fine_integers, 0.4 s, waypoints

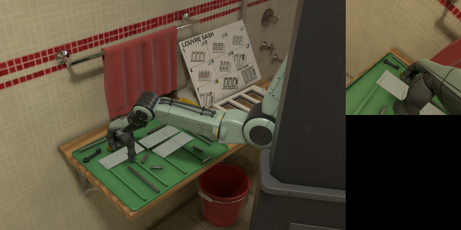R 238 553 40, 0 0 -100, 60 80 0, 67, tips 19 13 148, 31 99 150, 8 100 150, -13 48 79. Base. Camera -695 205 832, 82 15 -55, 18 -98 0
23822,55296,3982,-9921,-29776,6,6703,1941,1324,14850,3054,9922,14987,848,9953,14977,-1336,4834,7944,0,0,0

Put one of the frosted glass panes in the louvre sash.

23865,56466,2192,-9921,-29776,-10,6556,1935,1354,14848,3056,9773,14987,850,9804,14975,-1336,4835,8026,-2,-1,1
